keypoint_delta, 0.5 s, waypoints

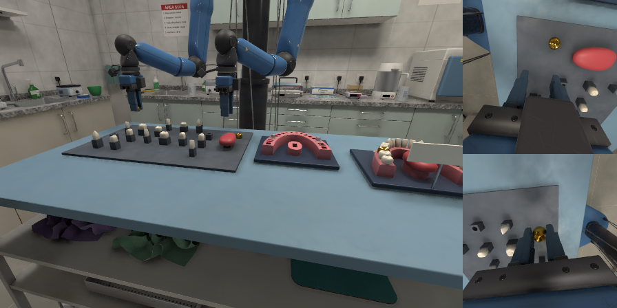R -384 156 871, -1 100 0, 13 0 99, 24. L -16 155 775, 0 100 -1, -29 0 -96, 41. Base. Camera 1151, 0 38 92, 100 0 0

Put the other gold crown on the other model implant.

R588498401503500524501500477 L524499478463500535540499466 B500500500
